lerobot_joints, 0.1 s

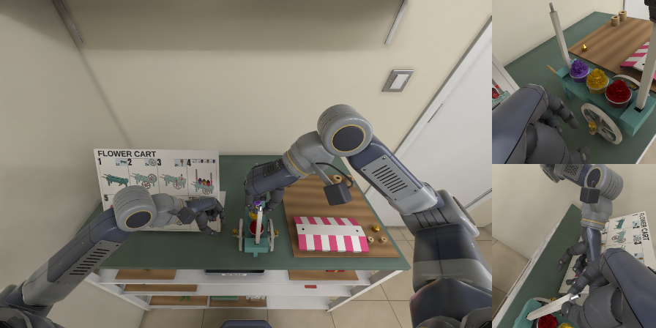R joints 35 79 -55 112 101 -89 -10, 346 -34 262, -1 2 -100, 4 100 2, 0, tips 15 38 124, 16 58 125, 7 45 63, -10 43 56, -22 42 50. L joints 66 55 -82 126 65 -72 35, 374 81 137, -18 -36 -91, -90 43 0, 14, tips 15 -26 124, 15 -68 126, 7 -44 74, -10 -40 66, -22 -40 59. Torso joints 539. Base. Head 0 41. Camera 117 0 608, 75 0 -66, 0 -100 0
{"right_j1.pos": 34.8, "right_j2.pos": 78.9, "right_j3.pos": -55.0, "right_j4.pos": 112.2, "right_j5.pos": 100.8, "right_j6.pos": -89.2, "right_j7.pos": -10.4, "right_grip.pos": 0, "right_thumb_x.pos": 15.3, "right_thumb_y.pos": 37.5, "right_thumb_z.pos": 124.3, "right_index_x.pos": 15.8, "right_index_y.pos": 58.4, "right_index_z.pos": 125.0, "right_middle_x.pos": 6.5, "right_middle_y.pos": 45.2, "right_middle_z.pos": 62.7, "right_ring_x.pos": -10.3, "right_ring_y.pos": 42.6, "right_ring_z.pos": 55.8, "right_little_x.pos": -22.0, "right_little_y.pos": 42.1, "right_little_z.pos": 50.5, "left_j1.pos": 65.7, "left_j2.pos": 54.7, "left_j3.pos": -82.3, "left_j4.pos": 126.4, "left_j5.pos": 64.9, "left_j6.pos": -72.4, "left_j7.pos": 34.6, "left_grip.pos": 15, "left_thumb_x.pos": 15.3, "left_thumb_y.pos": -26.4, "left_thumb_z.pos": 124.2, "left_index_x.pos": 15.5, "left_index_y.pos": -67.7, "left_index_z.pos": 125.7, "left_middle_x.pos": 6.5, "left_middle_y.pos": -43.6, "left_middle_z.pos": 73.9, "left_ring_x.pos": -9.8, "left_ring_y.pos": -40.0, "left_ring_z.pos": 65.8, "left_little_x.pos": -21.7, "left_little_y.pos": -39.6, "left_little_z.pos": 59.3, "t1.pos": 539.2, "forward.pos": 0.0, "left.pos": 0.0, "turn_left.pos": 0.0, "pan.pos": 0.0, "tilt.pos": 41.3}

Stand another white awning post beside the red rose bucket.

{"right_j1.pos": 34.8, "right_j2.pos": 78.6, "right_j3.pos": -55.2, "right_j4.pos": 112.2, "right_j5.pos": 100.4, "right_j6.pos": -89.0, "right_j7.pos": -10.5, "right_grip.pos": 0, "right_thumb_x.pos": 16.2, "right_thumb_y.pos": 47.9, "right_thumb_z.pos": 120.8, "right_index_x.pos": 17.8, "right_index_y.pos": 48.1, "right_index_z.pos": 121.6, "right_middle_x.pos": 6.5, "right_middle_y.pos": 45.3, "right_middle_z.pos": 62.7, "right_ring_x.pos": -10.5, "right_ring_y.pos": 42.8, "right_ring_z.pos": 55.8, "right_little_x.pos": -21.6, "right_little_y.pos": 42.1, "right_little_z.pos": 50.3, "left_j1.pos": 65.7, "left_j2.pos": 54.7, "left_j3.pos": -82.3, "left_j4.pos": 126.4, "left_j5.pos": 64.9, "left_j6.pos": -72.4, "left_j7.pos": 34.6, "left_grip.pos": 15, "left_thumb_x.pos": 15.4, "left_thumb_y.pos": -26.3, "left_thumb_z.pos": 124.3, "left_index_x.pos": 15.3, "left_index_y.pos": -67.6, "left_index_z.pos": 125.6, "left_middle_x.pos": 5.7, "left_middle_y.pos": -43.7, "left_middle_z.pos": 74.1, "left_ring_x.pos": -9.9, "left_ring_y.pos": -40.0, "left_ring_z.pos": 65.8, "left_little_x.pos": -21.7, "left_little_y.pos": -39.6, "left_little_z.pos": 59.4, "t1.pos": 539.3, "forward.pos": 0.0, "left.pos": 0.1, "turn_left.pos": 0.0, "pan.pos": 0.0, "tilt.pos": 41.3}
